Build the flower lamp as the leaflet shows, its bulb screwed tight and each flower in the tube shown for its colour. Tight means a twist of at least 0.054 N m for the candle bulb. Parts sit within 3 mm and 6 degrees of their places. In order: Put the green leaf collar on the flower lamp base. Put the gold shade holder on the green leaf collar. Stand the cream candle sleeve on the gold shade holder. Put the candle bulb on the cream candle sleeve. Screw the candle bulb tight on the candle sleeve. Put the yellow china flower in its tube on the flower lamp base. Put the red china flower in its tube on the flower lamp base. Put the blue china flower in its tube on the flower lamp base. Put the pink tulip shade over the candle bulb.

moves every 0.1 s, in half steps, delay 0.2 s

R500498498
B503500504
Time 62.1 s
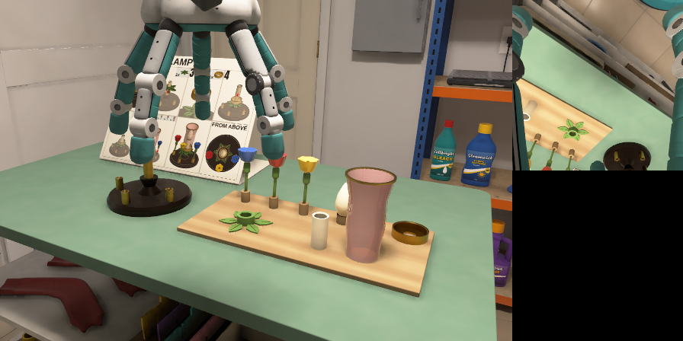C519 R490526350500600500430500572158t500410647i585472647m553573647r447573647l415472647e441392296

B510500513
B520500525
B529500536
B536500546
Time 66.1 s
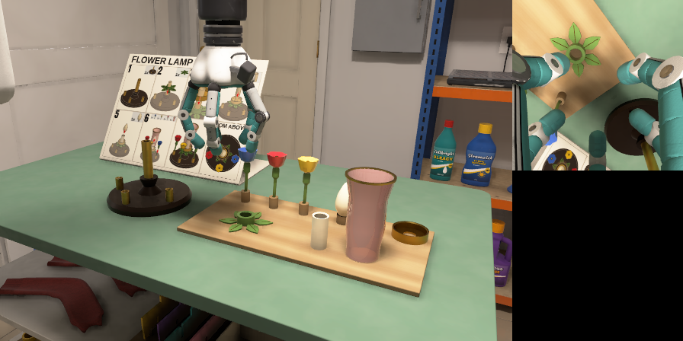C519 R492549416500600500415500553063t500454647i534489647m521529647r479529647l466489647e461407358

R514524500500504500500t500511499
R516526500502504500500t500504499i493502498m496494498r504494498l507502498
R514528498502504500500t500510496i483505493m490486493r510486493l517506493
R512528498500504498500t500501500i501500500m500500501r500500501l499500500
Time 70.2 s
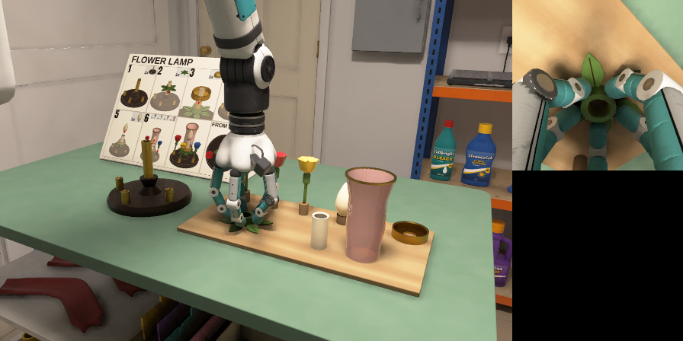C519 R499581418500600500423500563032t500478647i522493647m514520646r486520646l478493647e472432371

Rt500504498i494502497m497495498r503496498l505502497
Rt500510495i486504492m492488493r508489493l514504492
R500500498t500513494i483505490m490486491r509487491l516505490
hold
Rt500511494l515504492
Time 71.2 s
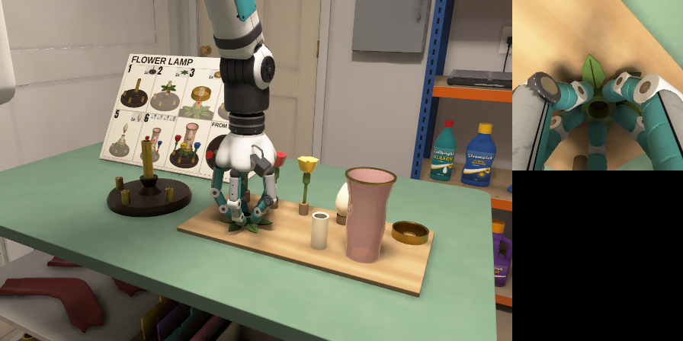C519 R499579418500600500423500563027t500480646i520494646m513518646r487517646l481494646e472431370

R496414498500512500500
R482406506500514500500t500512494i483505491m489487492r511487491l517505491
R466408517500514500500t500514493i481506489m488485490r512485489l520505489
R448422527500514500500t500515491i479507487m486483488r513483487l522506487
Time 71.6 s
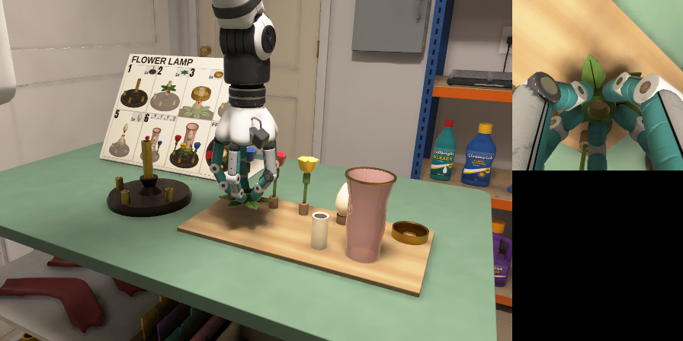C519 R499565418500600501427500568027t500480646i520494646m513518646r487517646l481494646e467418364

R433440535498514500500
R421458545498516502500t500515492r513483488l521506487
R415470551500516502500i479506488
R413476552500514500500
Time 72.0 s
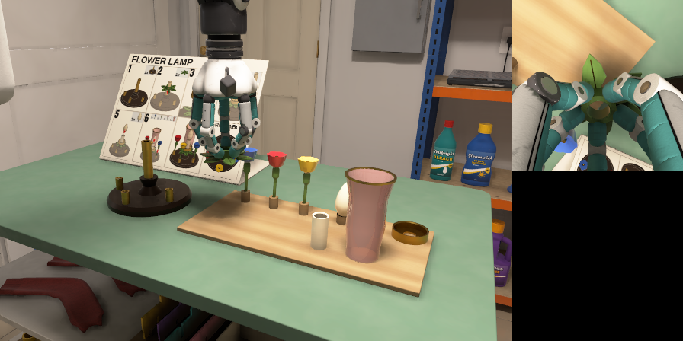C519 R486549425501600500435500576026t500480646i520494646m513518646r487517646l481494646e457411363

R413480548500514500500
R413484548502514502500
R415488545502514502500
R423496543500514500500
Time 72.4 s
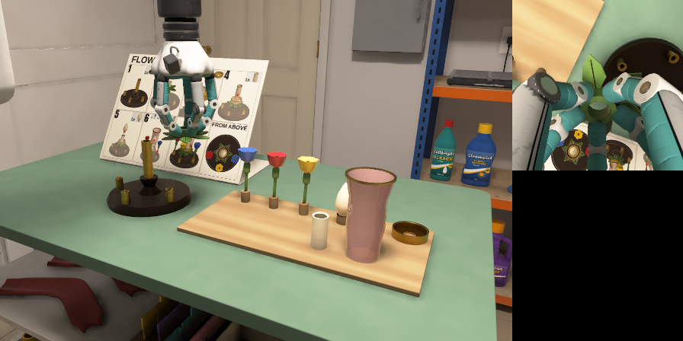C519 R467545437501600500444500583026t500480646i520494646m513518646r487517646l481494646e447411366

R433506537500512500500
R460520523500508502500
R486528508
R500520500
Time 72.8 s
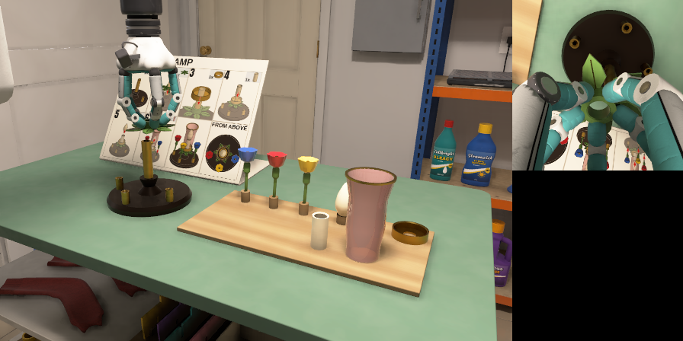C519 R450546446501600500453501588026t500480646i519494646m513518646r487517646l481494646e440415371

R500506498502500500500
Ri479505488r514484488
hold
hold
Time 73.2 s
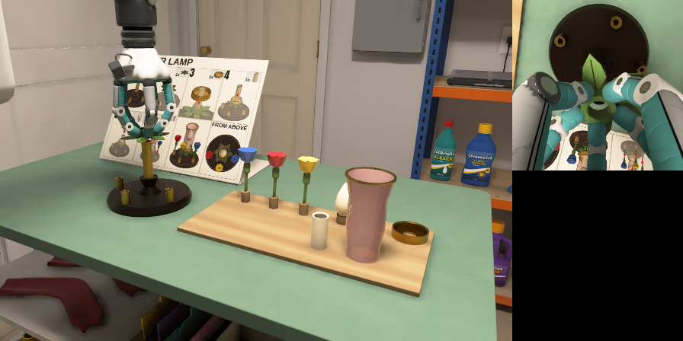C519 R450549447500600500453500588026t500480646i519494646m513518646r487517646l481494646e440417372

R502500500
R502502504
R502504504
R504508500
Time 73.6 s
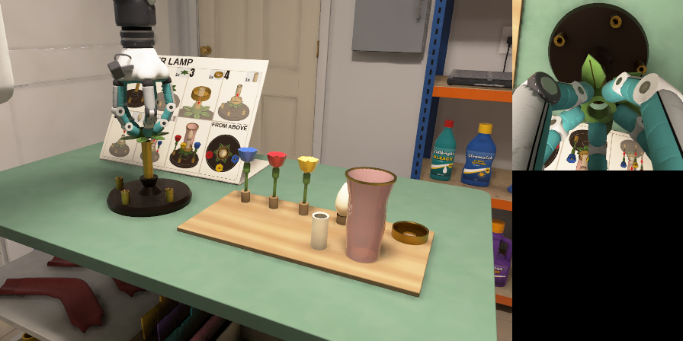C519 R450550447500600500453500588026t500480646i519494646m513518646r487517646l481494646e440417373

R502510496
R500508496
R500508498i479506488m485484488l522505487
R502508498
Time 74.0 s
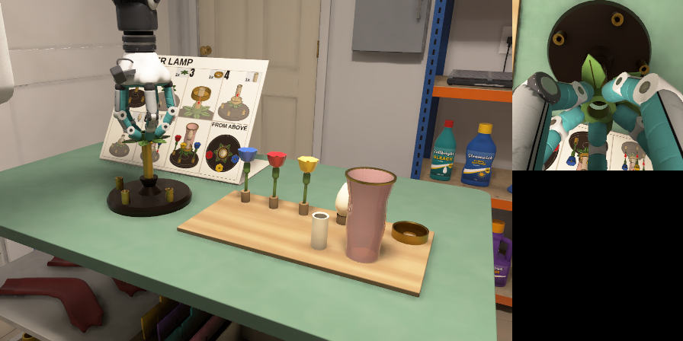C519 R450552448500600500453500588026t500480646i519494646m513518646r487517646l481494646e440419374

R502508498
R502508498
R502508500
R502508500
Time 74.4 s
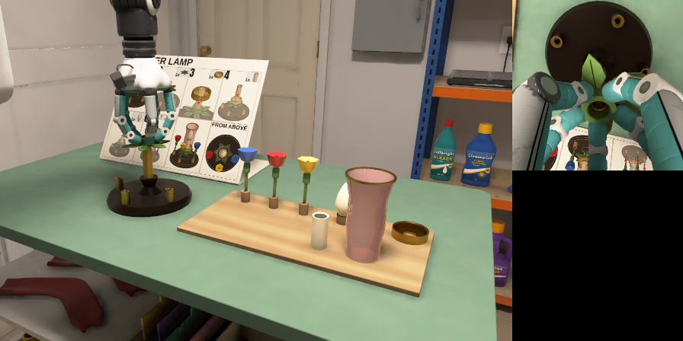C519 R450554448500600500453500588026t500480646i519494646m513518646r487517646l481494646e441420375

R502510500
R502510500
R502510500
R502508500
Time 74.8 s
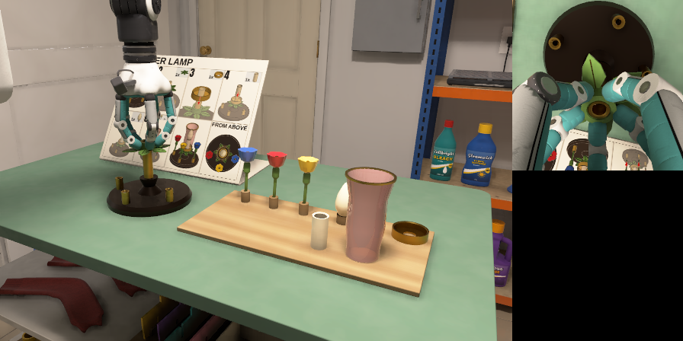C519 R450557448500600500453500588026t500480646i520494646m513518646r487517646l481494646e441422376

R502508500
R502510500
R502510500
R502510500
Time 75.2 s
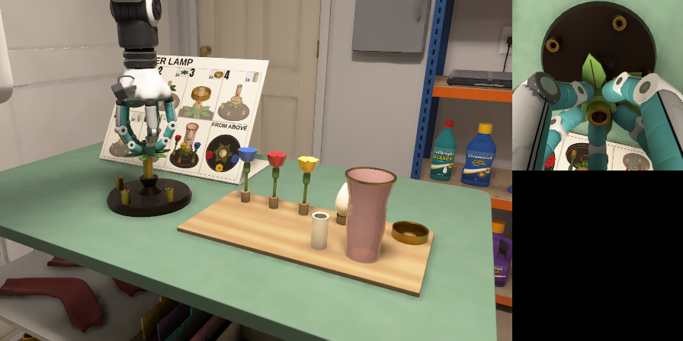C519 R450559448500600500453500588026t500480646i520494646m513518646r487517646l481494646e441424377

R502508500
R502508502
R502508502
R502508502
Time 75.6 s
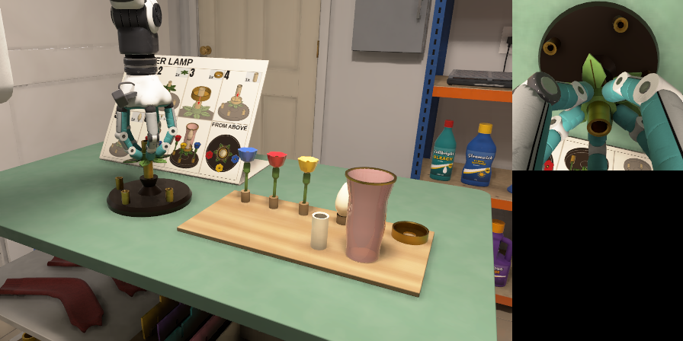C519 R450561448500600500453500588026t500480646i520494646m513518646r487517646l481494646e441425378

R502508502
R502508502
R500508502
R500510502
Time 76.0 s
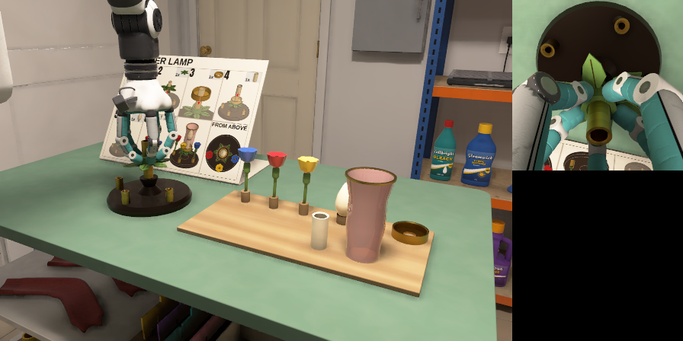C519 R450564448500600500453500588026t500480646i520494646m513518646r487517646l481493646e441427379

R502510500
R502510500
R502508500
R500508500
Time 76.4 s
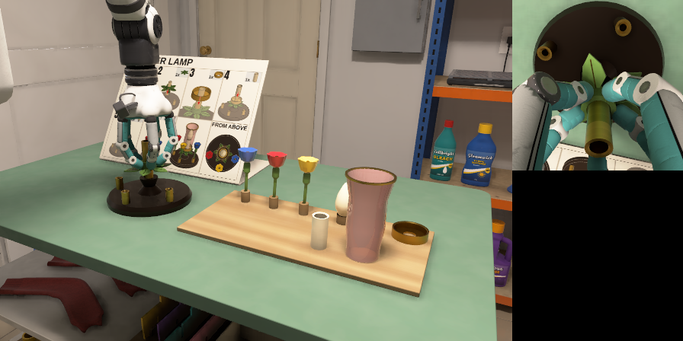C519 R450567448500600500453500588026t500480646i520494646m513518646r487517646l481493646e441429379

R502508500
R502508500
R502508500
R502508500
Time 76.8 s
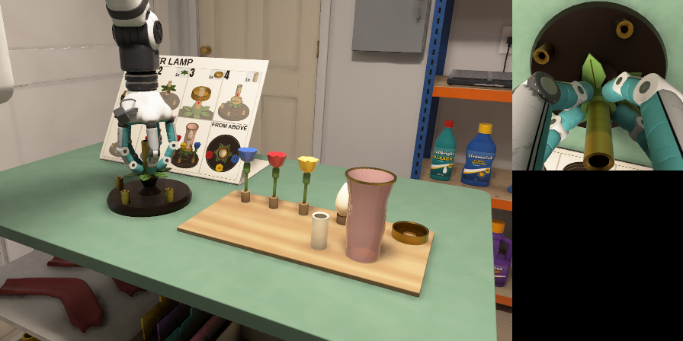C519 R450569448500600500453500588026t500480646i520494646m513518646r487517646l481493646e441430380

R500508500
R500508502
hold
R502498498
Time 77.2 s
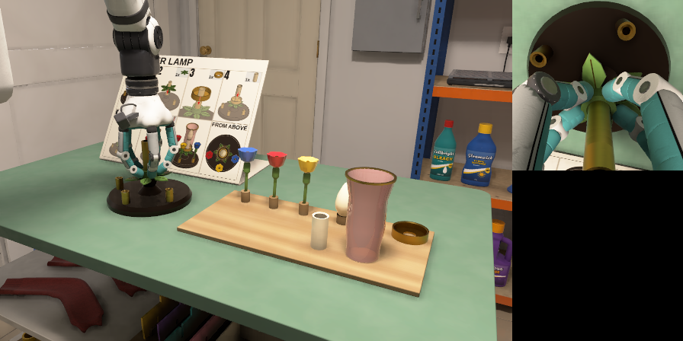C519 R450570448500600500453500588026t500480646i520493646m513518646r487517645l481493646e441431381

hold
hold
hold
hold
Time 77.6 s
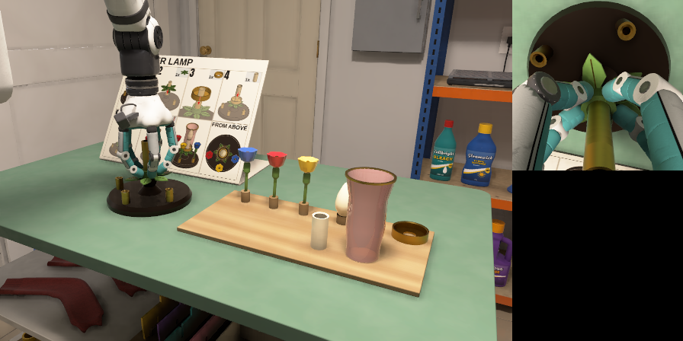C519 R450570448500600500453500588027t500479647i520493646m513518646r487517646l481493646e441431381

hold
R500498500t500512494i484504491m489488492r511488492l516504491
R500496500t500504499i494502498m496496498r504496498l506502498
Rt500499500i501500500m500501500r500501500l499500500
hold
Rt500500499m500501499r500501499
Rt500500499i500500499r500501499l500500499
Rt500498499i502499499m501502499r498502499l498499499
Rt500493499i507498499m504506500r496506500l492498499
Rt500490500i509498500m505507501r495506501l491497500
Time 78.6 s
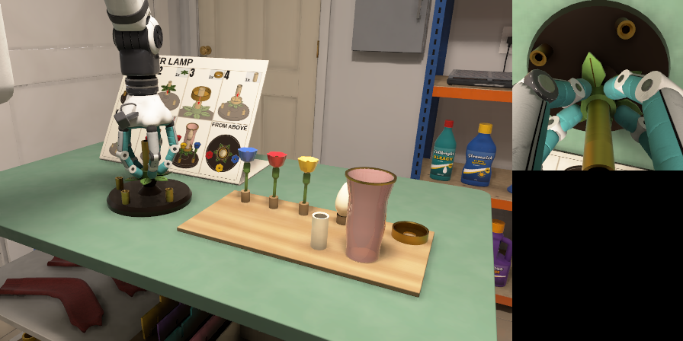C519 R450570448500600500453500588031t500477646i522492646m514520645r486519645l479493646e441431381

Rt500493500i506498500m504505501r497505501l493498501
Rt500497501i503499501m501502501
Rr499501501
R502494498t500498500i503499500m502502500r498503500l497499500
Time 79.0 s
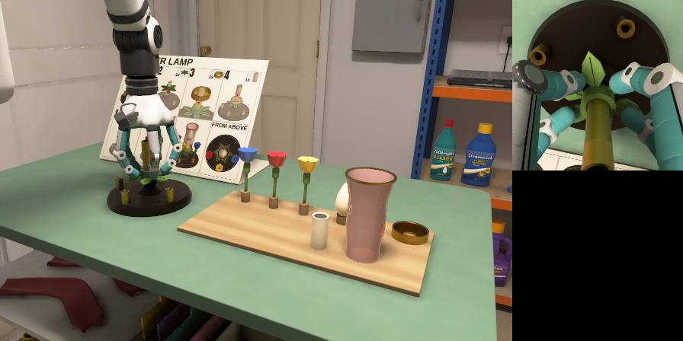C519 R450570448500600500453500588047t500468647i530490647m518526646r482524646l471490646e441431381

R502480496t500494500i506498500m504505500r496506501l493498500
R500462496t500491500i509497500m506508500r494508500l490497500
R500436498t500491500i509497500m506508500r494508500l491497500
R502414498r496506500
R510402496
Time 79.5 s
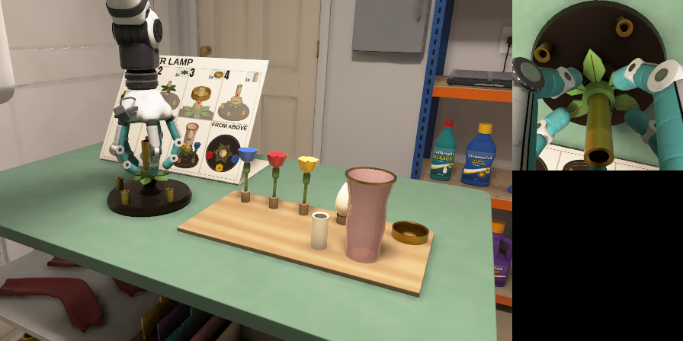C519 R450564448500600500453500588060t500461647i536488647m522531646r478530646l464488646e441425378

R522404492500498500500
R550424481l499500500
R578450473498498502500
R593474468498496502500
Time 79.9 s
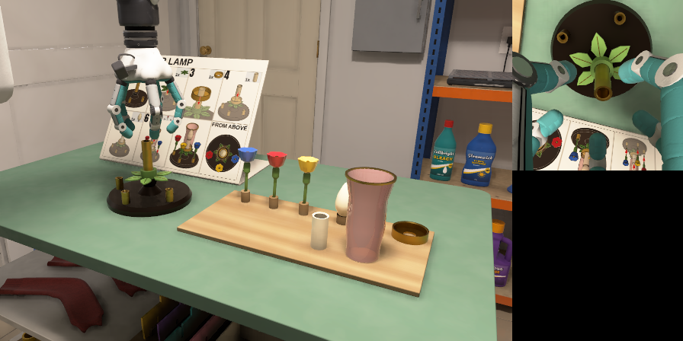C519 R453544447501600501452499588070t500457647i541487646m525535646r475535646l460487646e443413369

R599488466500496500500
R599496460
R599496458500498498500
R601494458500496498500
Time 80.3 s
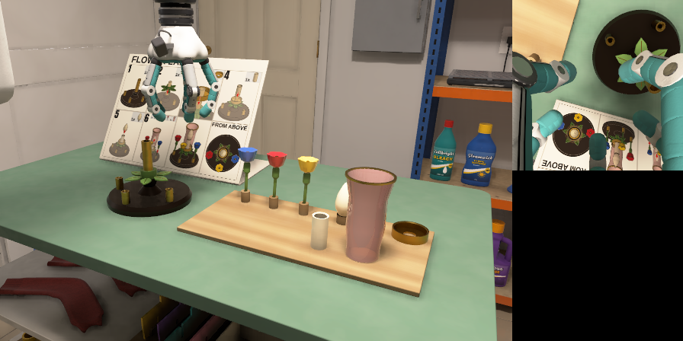C519 R473540440500600500450500587070t500457647i541487646m526535646r475535646l459487646e452411365

R603492460500496500500
R603492460
R601496460500498498500
R599496458500496498500
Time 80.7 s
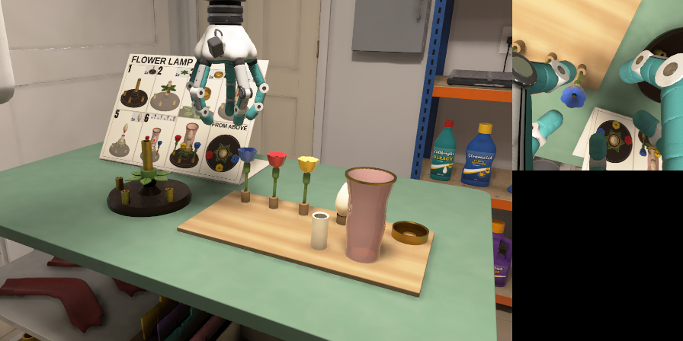C519 R498539431499600500448499585070t500457647i541487646m526535646r475535646l459487646e462411361

R599496458
R599496458500498500500
R597496460500496500500
R597496464
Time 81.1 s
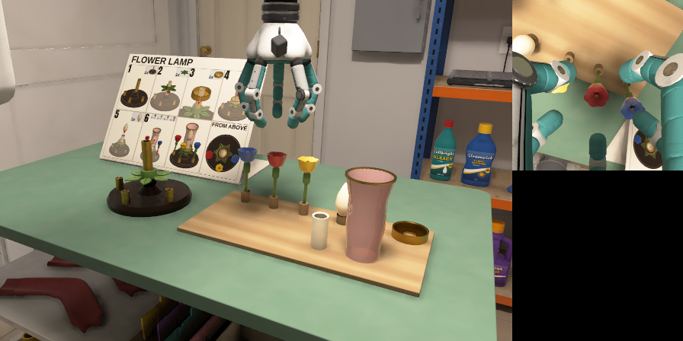C519 R520538422499600500446499584070t500457647i541487646m526535646r475535646l459487646e473413357

R597498466500498498500
R599500466500496498500
R599502466
R595508464500498498500
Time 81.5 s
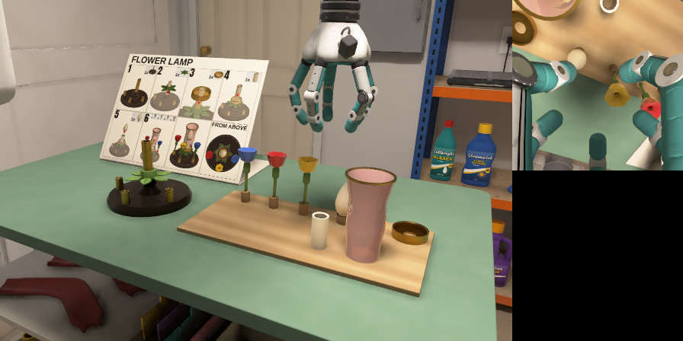C519 R542538415500600500444499583070t500457647i541487646m526535646r475535646l459487646e483419354

R591518462500496498500
R579540467
R566562475500498500500
R542582489500498500500
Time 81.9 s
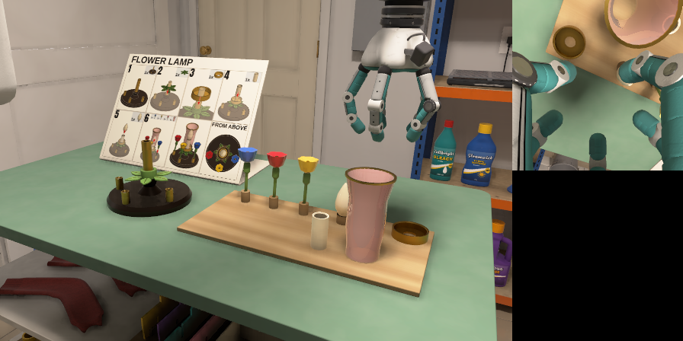C519 R562543408500600500442500581070t500457647i541487646m526535646r475535646l459487646e493430351

R520594498500496498500
R504594498
R498586496502498498500
R496568496
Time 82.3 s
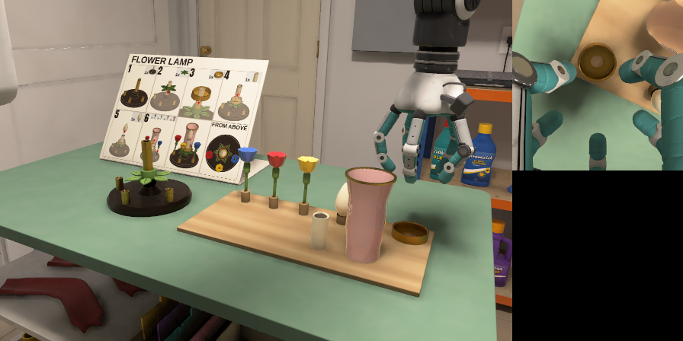C519 R569563406499600500440500580070t500457647i541487646m526535646r475535646l459487646e499447353

R496546498
R496522500
hold
hold
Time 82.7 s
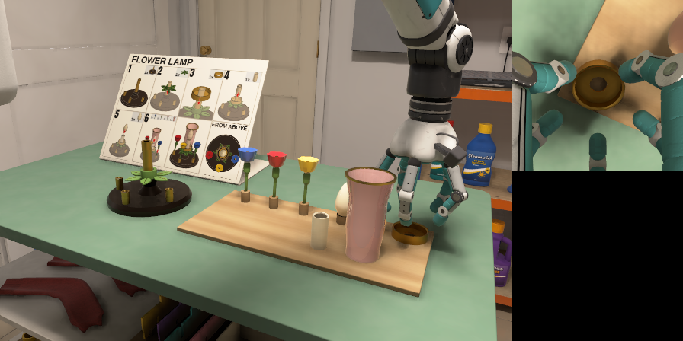C519 R568574406500600500440499580070t500457647i541487646m526535646r475535646l459487646e501454354

hold
hold
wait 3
R496514498
R494530496
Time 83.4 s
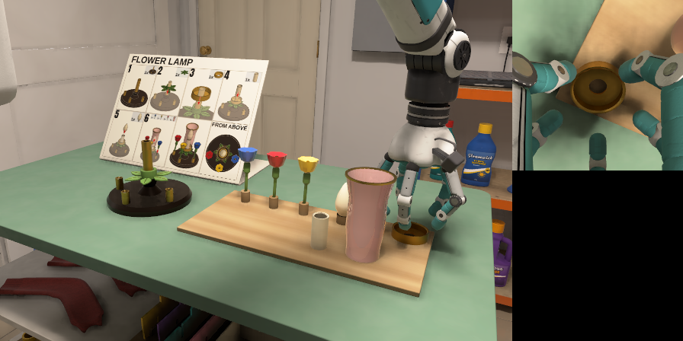C519 R568574406500600501440499580070t500457647i541487646m526535646r475535646l459487646e501454354

R496534496
R500524498
R500514498
R498502498
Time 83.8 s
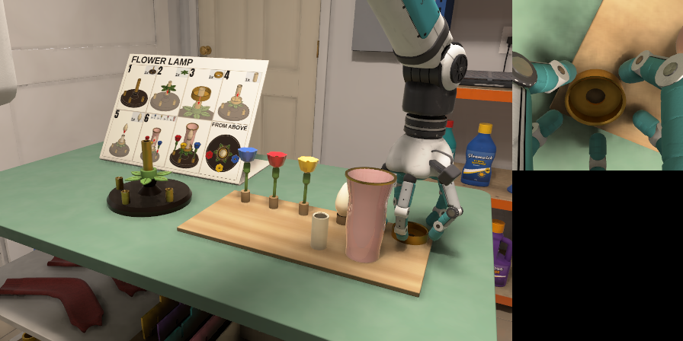C519 R568580406500600500440499580070t500457647i541487646m526535646r475535646l459487646e501459354

hold
hold
Rt500502500i499500500m499499500r501499500l501501500
Rt500505500i496501500m497496500r503496500l504502500
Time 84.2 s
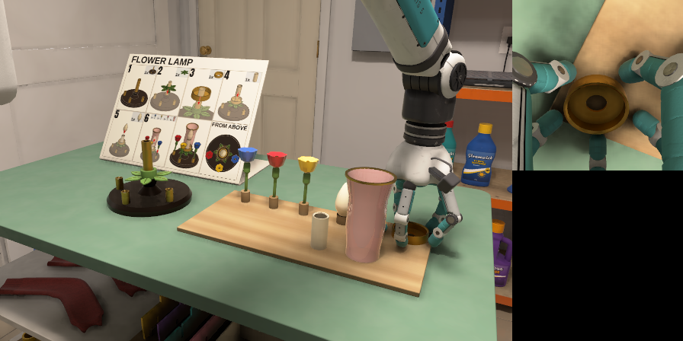C519 R568581406500600501440499580070t500457647i541487646m526535646r475535646l459487646e501460354

hold
Rt500505500i496502500r503496500l504501500
R498498498t500505500i496502500m497496500r503496500l504501500
Rt500505500i496502500r503496500l504501500
Rt500505500i496501500m497496500r503496500l504501500
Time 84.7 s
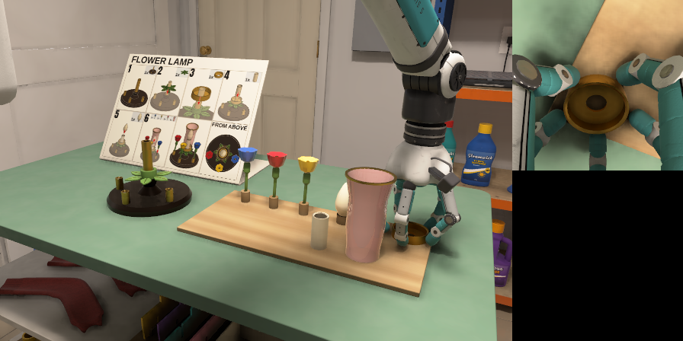C519 R568581406500600501440499580059t500464647i536488646m522531646r478530646l464488646e501460354

Rt500499500i496501500m497496500r499500500l500499500
Ri496501500m499499500l499500500
Rt500502499i499500500r501498499l502500500
Rt500509498i492503497m494492497r507490497l511504497
Rt500516495i484505493m489485493r512483493l519506493
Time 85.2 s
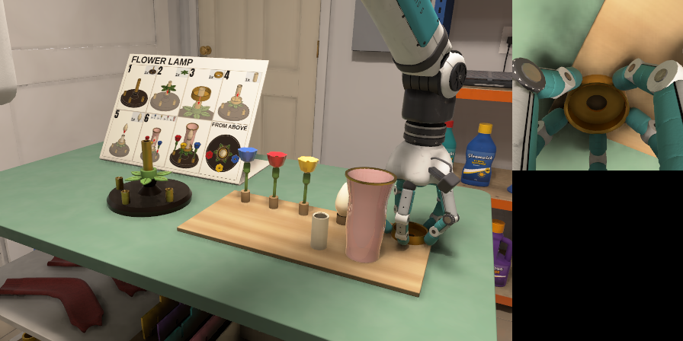C519 R568581406500600501440499580053t500466647i532490646m520528647r479529647l466489647e501460354

Rt500519492i477507489m486480489r515479489l524508489
R498494498
R500478498i479507490
R500456498t500517493l522507490
R500428498
R498408496
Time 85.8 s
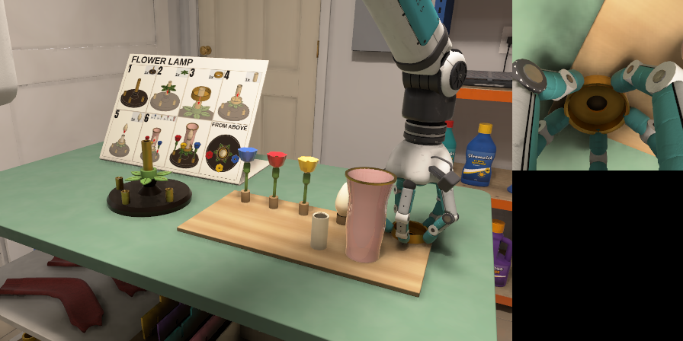C519 R568579406500600501440499580052t500467646i531490646m520527646r480529646l467489646e501456354

R498396498
R498392500
R494394504498498500500
R486398506
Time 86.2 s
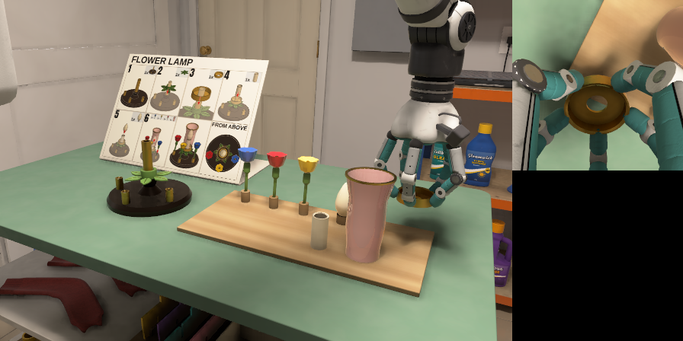C519 R568556405500600501440499580052t500467646i531490646m520527646r480529646l467489646e498440352

R466408513
R446420521
R424444525
R408464526
